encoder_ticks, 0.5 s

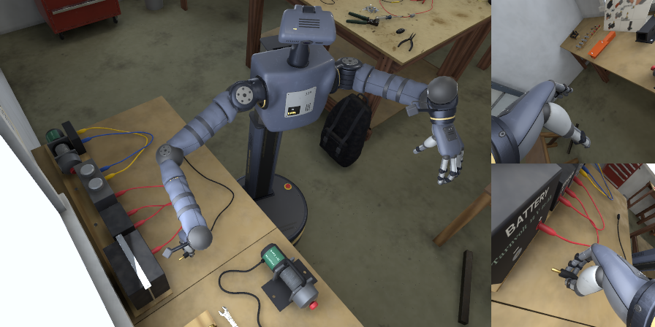R joints 47 67 -52 78 -108 112 -3, 427 -541 63, 17 -1 -98, -97 -16 -17, 11, tips 15 32 124, 25 56 126, 6 58 125, -10 43 56, -22 42 51. L joints 99 32 -55 88 65 -107 45, 586 170 460, 0 0 -100, -100 0 0, 96, tips 15 12 123, 21 -106 124, 4 -106 125, -13 -107 122, -28 -104 102. Torso joints 756. Base. Camera 962 -593 1248, -56 26 -79, 36 93 5
2583,2809,1458,2934,818,3318,2018,11,15,32,124,25,56,126,6,58,125,-10,43,56,-22,42,51,3177,2409,1424,3050,2786,828,2563,96,15,12,123,21,-106,124,4,-106,125,-13,-107,122,-28,-104,102,756,0,0,2048

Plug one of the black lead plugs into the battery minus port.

2584,2803,1457,2925,813,3313,2016,0,18,49,119,22,45,122,5,52,122,-11,42,56,-21,42,51,3178,2408,1424,3049,2786,828,2562,96,15,12,123,21,-106,124,4,-106,125,-13,-107,122,-28,-104,102,756,0,0,2048
